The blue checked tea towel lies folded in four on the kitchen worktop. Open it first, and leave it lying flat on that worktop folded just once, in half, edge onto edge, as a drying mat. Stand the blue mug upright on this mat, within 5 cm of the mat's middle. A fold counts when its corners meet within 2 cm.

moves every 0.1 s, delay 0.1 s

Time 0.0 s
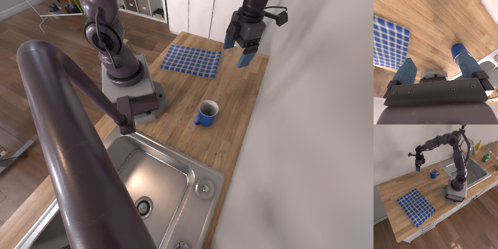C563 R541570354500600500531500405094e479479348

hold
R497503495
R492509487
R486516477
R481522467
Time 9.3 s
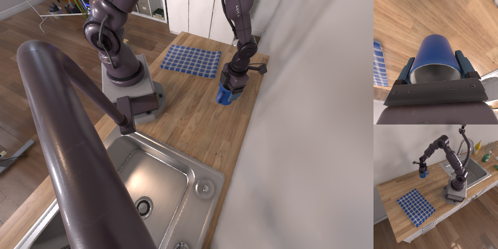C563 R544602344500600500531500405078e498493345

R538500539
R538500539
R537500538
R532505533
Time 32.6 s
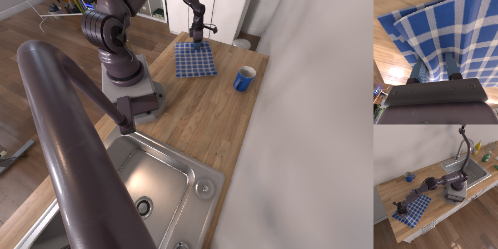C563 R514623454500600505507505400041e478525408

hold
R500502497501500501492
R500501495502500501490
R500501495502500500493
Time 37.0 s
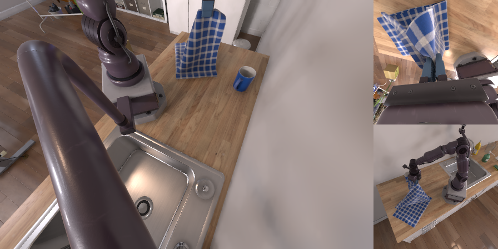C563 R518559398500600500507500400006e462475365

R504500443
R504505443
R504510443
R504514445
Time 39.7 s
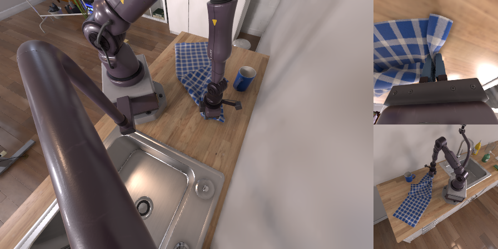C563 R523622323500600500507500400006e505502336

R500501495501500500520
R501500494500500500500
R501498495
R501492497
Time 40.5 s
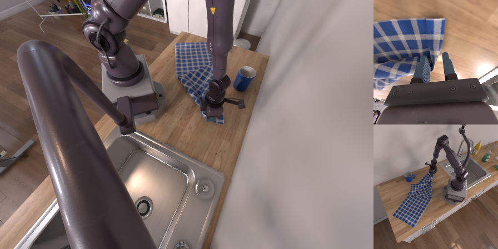C563 R523615320500600500507500400033e502498336

R496469508500500500506e481478521
R492468518e476477526
R489468527500500500505e471476526
R487469532
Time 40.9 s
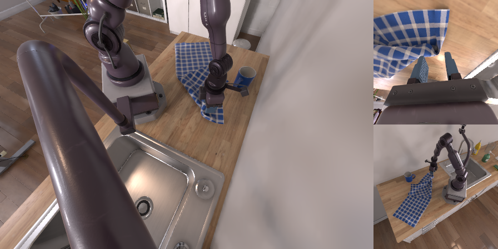C563 R521602325501600500507500400044e493488344

R486470534500500501504
R486471533
R488474530
R491481523500500500500
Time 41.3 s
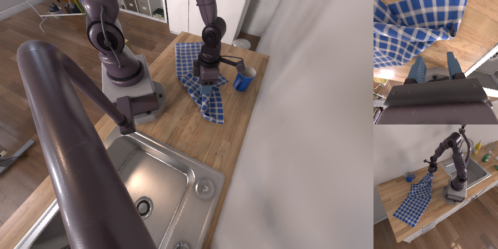C563 R515589339500600500507500400048e478479353

R494488515
R497494508
R499497503500500500503
R500499501
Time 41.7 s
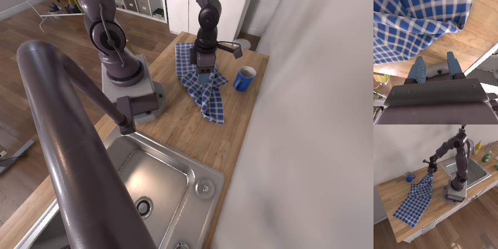C563 R513584345500600500507500400048e469475355

hold
hold
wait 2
R501502500500506500500
R503505501500514500504
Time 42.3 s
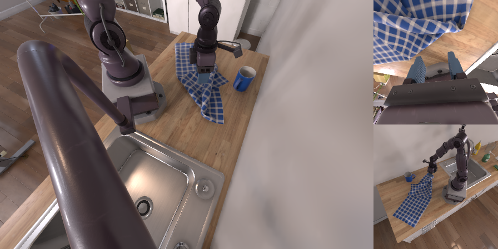C563 R513584345500600500506500400051e469475355

R504509501500522500500
R505512501500527500507
R506513501500531500500
R507513502500532500504
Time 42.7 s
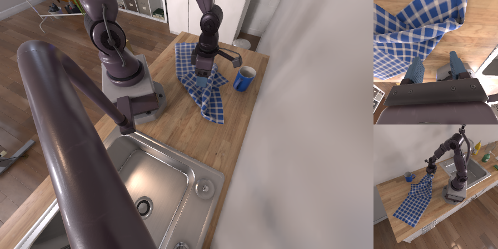C563 R515588345500600500472500404058e473477358

R507513502500532500500
R506513502500532500503
R506513502500533500500
R506513501500533500504
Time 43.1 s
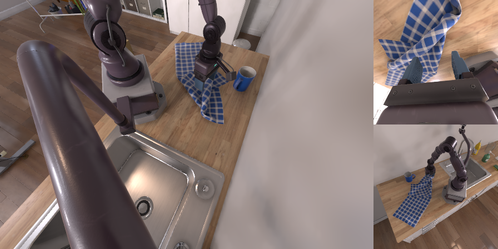C563 R518594346500600500431500428065e480482363

R506513501500532500500
R507513502500532499503
R507513502500532499500
R506512502500532500503e511514514
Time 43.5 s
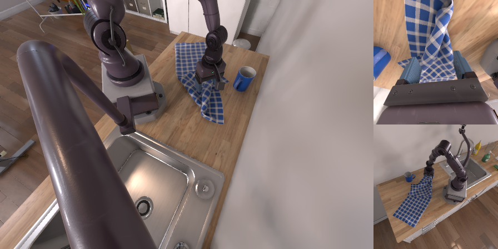C563 R520600347500600500405500469072e485487367

R506512502500531500500e510515514
R506512502500529500500e509514512
R504509501500523500500
R503506500500515500500
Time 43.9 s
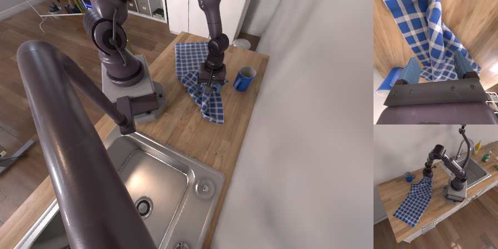C563 R523605348500600500401500513075e490493373

R501503500500508500500
hold
R500500500500501500500
hold
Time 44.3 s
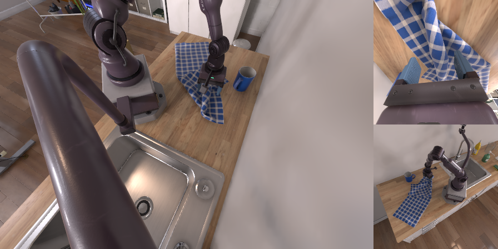C563 R523606348500600500403500524075e491495374

hold
R498508500
R497516501500500500493
R496520500
R498520500500499499494
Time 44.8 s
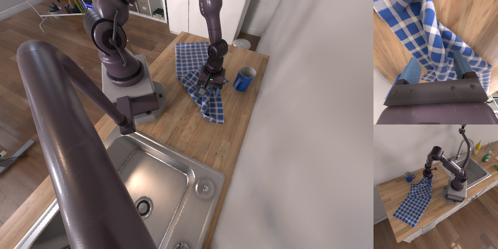C563 R523609348500600500403500524068e493497374

R499519500
R500516500500500500500
R500509500
hold
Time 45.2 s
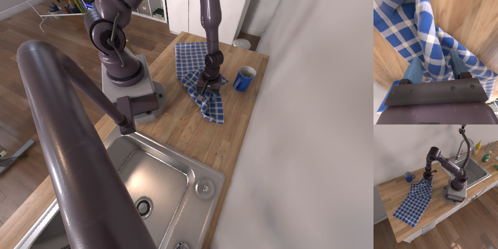C563 R522617348500600500403500523062e499501371

hold
R500499500500500500482
hold
R500500500
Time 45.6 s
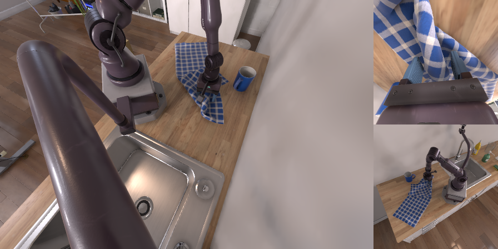C563 R522618348500600500403500524053e499502371

hold
R500500500500500500482
hold
hold
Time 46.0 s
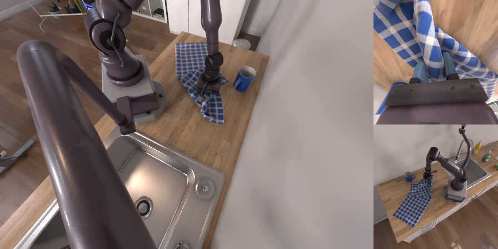C563 R522618348500600500403500524026e499502371

hold
R500500500500500500490
R500500500500500500490
R500500500500500500496
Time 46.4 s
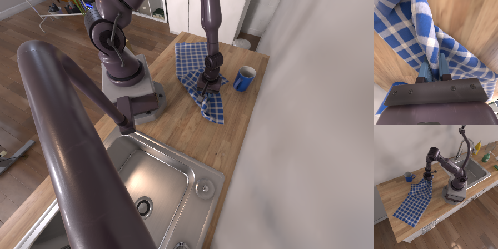C563 R522618348500600500403500523016e499502371

hold
R500500500500500500494
hold
R500500500500500500504
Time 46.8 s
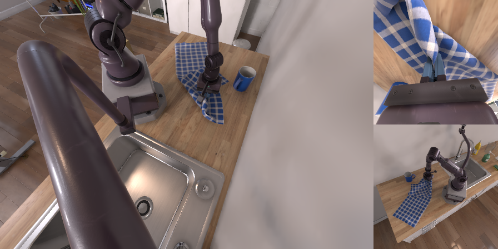C563 R522618348500600500403500523003e499502371

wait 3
R500499500
R498491499500501501500
R494483497500502502500
R489477494500505503500
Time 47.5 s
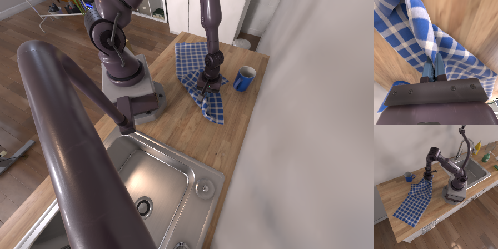C563 R521615348499600500403499524004e498501372

R485476490500508504500
R479479486500512506500
R473485482499515507500
R470491480499517507500
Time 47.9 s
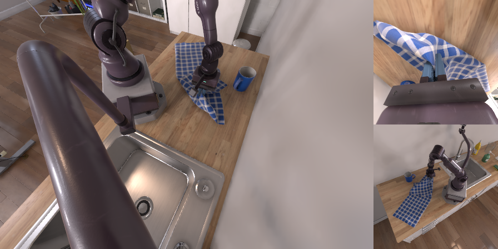C563 R514606343492600501408493538004e492495373

R470497481500518506500
R470504482500517506500e508504494
R471509484500516506500
R472513485500515506500
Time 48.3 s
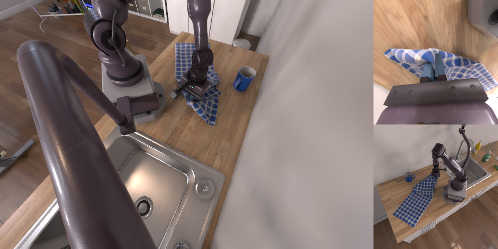C563 R501606335484599503421485560004e492493370

R474515487500514505500
R477515489500512505500
R480515490500510504500
R485515492500507503500
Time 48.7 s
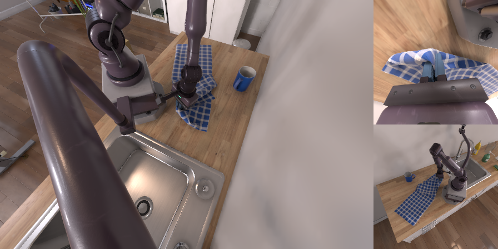C563 R491612329478597508436479574004e500499364

R490513495500504502500
R496508497500502501500
hold
R500500500
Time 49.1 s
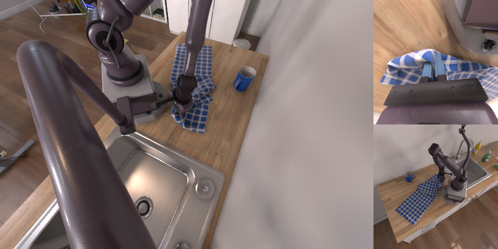C563 R487617327476597509441478577004e505504359

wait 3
R499503500
R499507500
R499509499
R498508499500500500513
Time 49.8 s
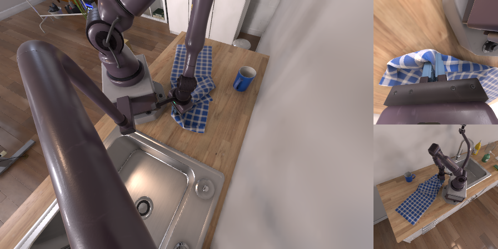C563 R487618328476597509441478577004e506505358

R499505500
hold
hold
R500500500500500500513
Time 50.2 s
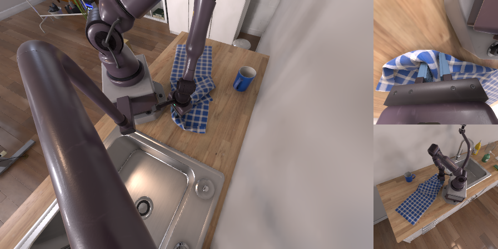C563 R486620327476597509441478577017e508507357

R500499500
R500498500
R502491501500500499500
R505483502499500498503
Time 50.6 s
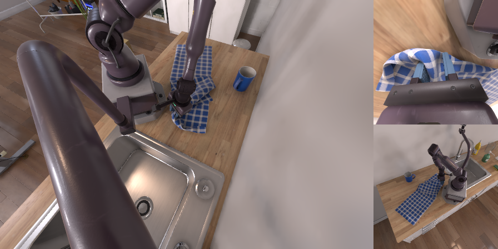C563 R486620327476597509441478577030e507507357

R507477503499500498500
R507474505499499498506
R510473513498496497500
R513475522498492496511
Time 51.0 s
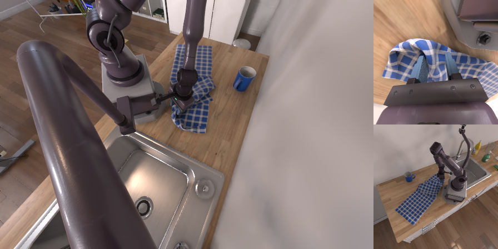C563 R489611329479597508440481577039e500498361

R516480533499488495500
R517485541499485494510
R517488546499483494500
R517490547499482495510
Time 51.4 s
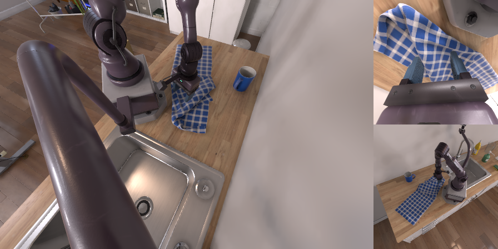C563 R495602342485599502427487567060e484488372

R516494548500482495500
R514499549500483495509
R512506549501483496500e485507522
R509512550501484497507
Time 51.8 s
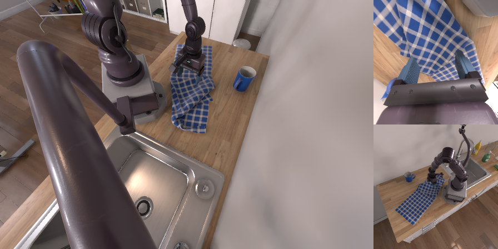C563 R502599362493600498411494546079e472486381

R507517550502485497500
R506520548502485497507
R506522546502485497500
R505523542502487498500
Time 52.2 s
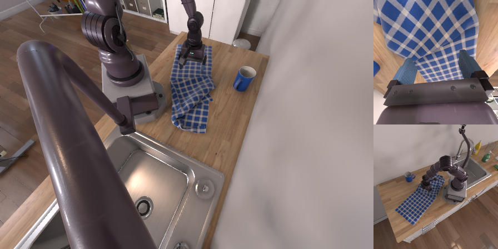C563 R505606383497600498403498524093e469493391

R503526529501491498500
R501528514501496499500
R501524504
R501519500
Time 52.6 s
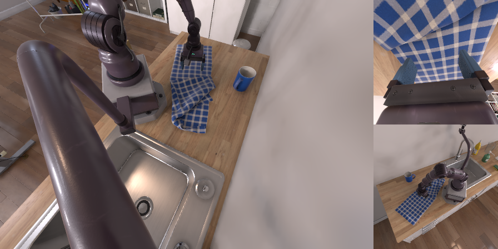C563 R506617396500600499401500510093e472501398

R500514500
R500510500500499500500
R503505504500497500500
R507501508500495500500
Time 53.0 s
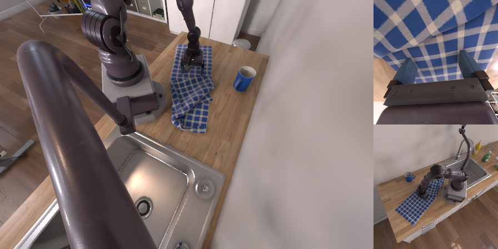C563 R506623396500600500400500510093e477506399

R509501511500493500500
R509501511500492500500
R509501511500493500500
R509501511500493500500
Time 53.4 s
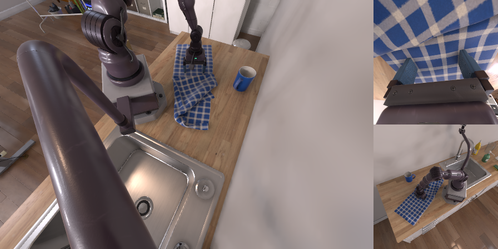C563 R510624400500600500400500501093e476508401

R509501511500493500500
R507500510500494500500
R504493506500496500500
R502484502500498500497
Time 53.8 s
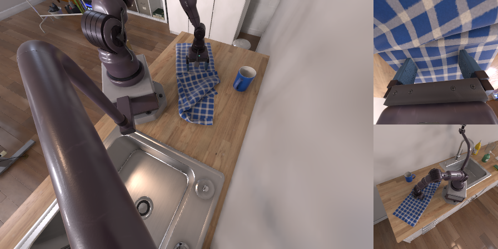C563 R513623404500600500400500491093e475510402

R501475499
R499470497500501500494
R498466490
R498463482500501500490
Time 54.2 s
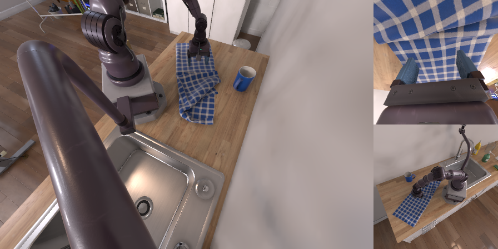C563 R514614404500600500401500490084e471503400

R497464478500502500500
R497467478500502500496
R498475482
R499484488500501501500e496487486
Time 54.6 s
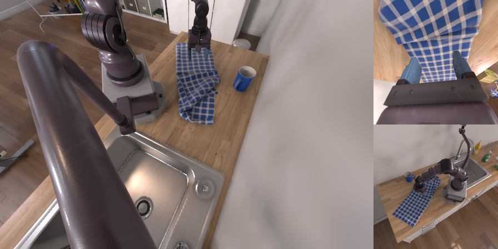C563 R512599396501600500400501492070e465492392

R499492494e500493491
R500497497
hold
R500500500
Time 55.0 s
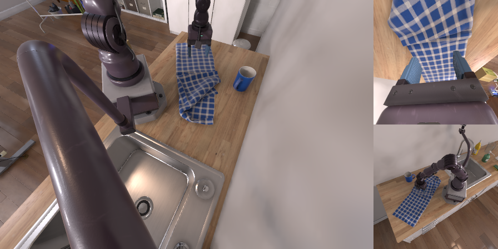C563 R512594393500600500400500493070e464488388

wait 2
R500502490500494500495
R501503477500487500485
R502505463500479500500
R502508453500472500489
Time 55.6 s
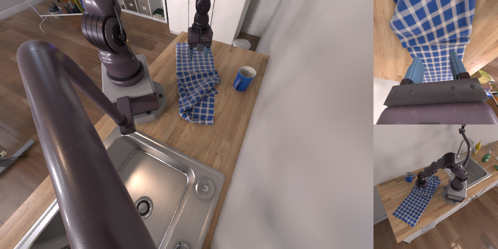C563 R512595388500600500401500484055e466487386

R502509447500468500500
R503508445500467500489
R503508445500467500500
R502509444500467500489
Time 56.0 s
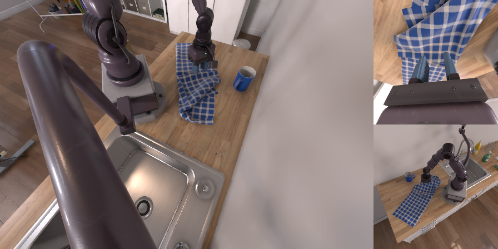C563 R513598367500600500417500444033e477484372

R502510444500467500500
R502512445499467500489
R498519448498468500500
R495528454498470500500
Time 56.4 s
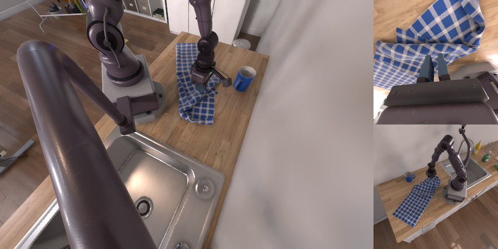C563 R514603343500600500453500412011e488485354

R495533467498477500500
R496533480498486500500
R497528490498493500500
R499523496499498500503
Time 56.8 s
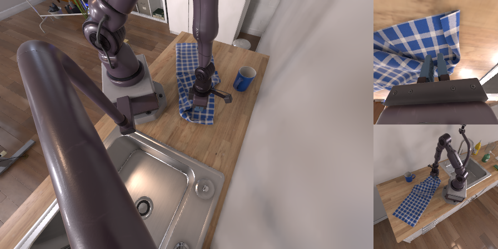C563 R512616328500600497486497401011e499494338

R500516500
R501511500500500500496
R506505498500498500500
R511502497500496500500
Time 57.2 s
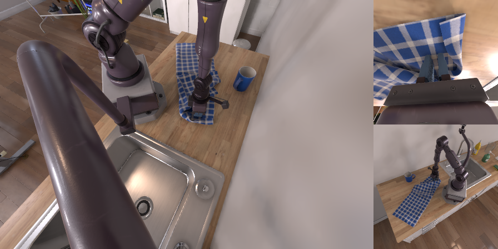C563 R512623327500600497488497401008e504500334

R514501496500495500500
R514501496500495500500
R515501496500495500500
R515501496500495500500
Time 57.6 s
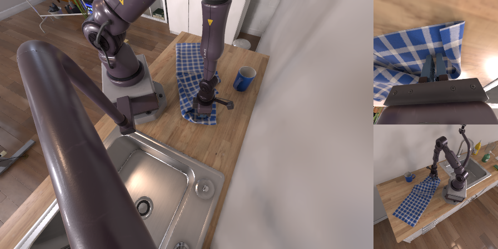C563 R517624326500600497495497400008e505501335

R515501496500495500500
R515501496499495500500
R514501496499495500500
R512501497500495500500
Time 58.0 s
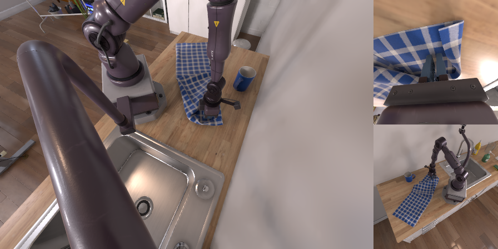C563 R524624324500600497502497400008e506503336

R507501496
R503501495500499500512
R501500493
R500501493500500500513
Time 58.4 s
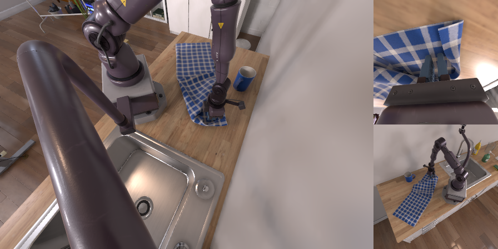C563 R527624323500600497507497400020e506504336

R500501493
R500501493500500500513
R500501492
R500501492500500500513
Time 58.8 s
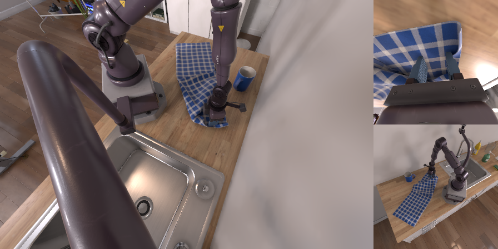C563 R527623320500600497507497400046e506504333

R500500492
R500500493500500500513
R500500493
R500500493499500500512
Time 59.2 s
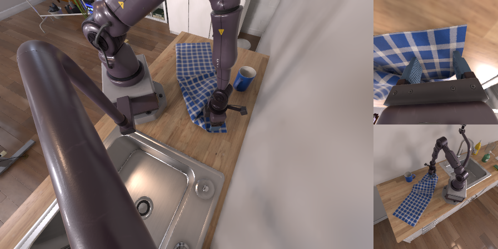C563 R528623316500600498507498400072e506504330

R500500495
R500499497500500500500
R500491498
R500481502500500500496
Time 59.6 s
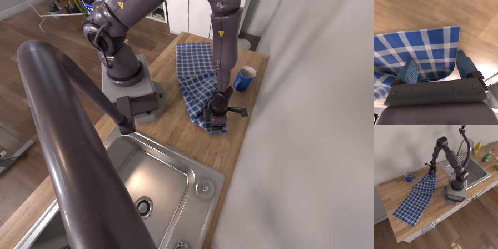C563 R528623314500600497507497400084e505504329

R498472511500500500497
R495466521501500500496
R493462530
R492462535501500501496
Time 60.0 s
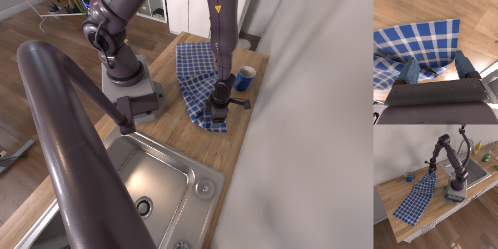C563 R527612319501600498507498400076e499495334

R492464536
R492466534501500501500
R493474527
R495482518501500500500
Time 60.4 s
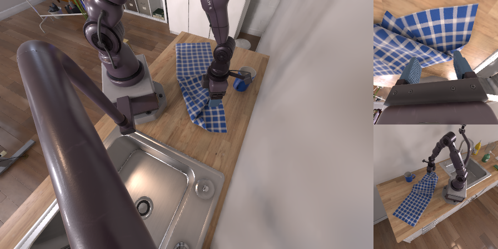C563 R523596333500600499507499400072e487483346

R498491509
R499497503501500500497
R500500500500500500497
hold
